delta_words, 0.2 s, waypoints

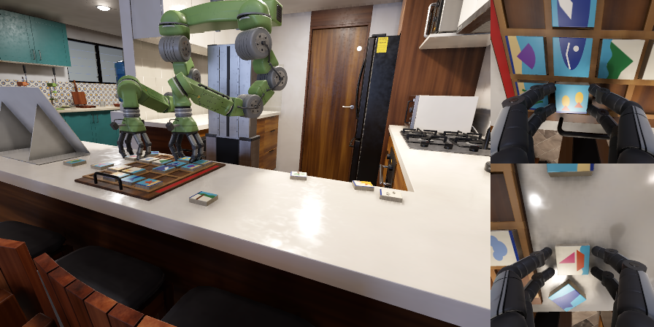R -426 249 1012, 0 100 0, -90 0 44, 60, tips 18 -38 147, 18 38 146, -18 38 147, -18 -37 147. L -208 237 944, 5 100 -2, -90 6 43, 47, tips 18 31 146, 18 -32 146, -18 -32 146, -18 30 146. Base. Camera 1225, 1 26 97, 100 -2 0

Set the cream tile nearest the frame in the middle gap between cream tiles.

R left 1 near 1 tipaway 0 open 1t500500500i500500500m500500500r500500500 L down 1 near 1 tipaway 0 close 15t500490498i500516496m500516496r500484496 B500500500
